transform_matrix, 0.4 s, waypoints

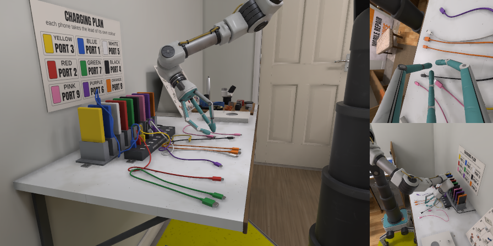R 375 -249 51, -64 21 -74, 71 -23 -67, 16, tips 0 -4 198, 17 10 200, -17 10 199. Base. Camera 214 562 286, 30 -92 -25, -95 -30 -2
matrix: 0.308 0.708 -0.635 0.375 0.951 -0.230 0.206 -0.249 0.000 -0.668 -0.744 0.051; gripper: 0.016; thumb: 0.000 -0.004 0.198; index: 0.017 0.010 0.200; middle: -0.017 0.010 0.199
base: 0.000 0.000 0.000

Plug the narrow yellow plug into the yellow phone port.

matrix: 0.733 0.506 -0.454 0.409 0.680 -0.545 0.491 -0.246 0.001 -0.669 -0.744 0.055; index: 0.017 0.009 0.199; middle: -0.017 0.010 0.200
